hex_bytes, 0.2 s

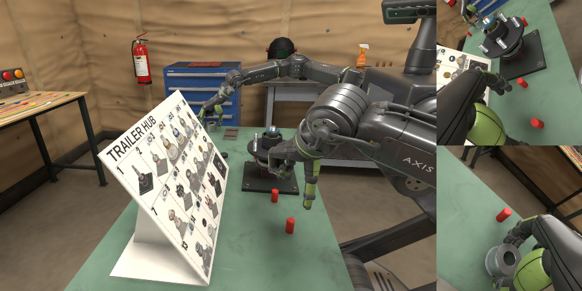R -38 390 1055, 1 100 0, -100 1 3, 50, tips 15 14 124, 24 79 125, 6 80 125, -10 40 66, -21 39 60. L 153 301 424, 0 100 1, 20 1 -98, 84, tips 15 2 124, 24 -96 126, 6 -99 125, -10 -40 66, -22 -39 59. Base. Camera 423, -1 43 90, 100 2 0

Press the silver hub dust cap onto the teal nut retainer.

8008008008008008008D580181E8018007D48018007D18018008008008008008007FE8088A87FC8069C75728027AE8047FE84E8057FF864803800800800800800800800800800
